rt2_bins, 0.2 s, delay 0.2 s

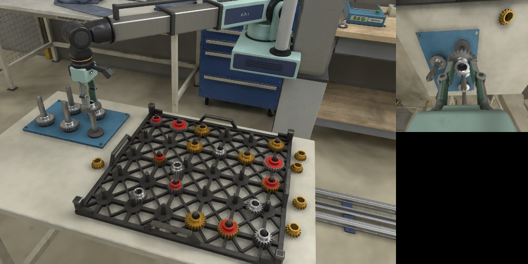R 546 679 154, 0 0 -100, 0 100 0, 33. Base. Camera -51 1482 736, 20 -77 -60, -96 -28 4

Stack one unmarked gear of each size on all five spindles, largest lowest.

0 128 128 104 128 128 128 213 128 128 128
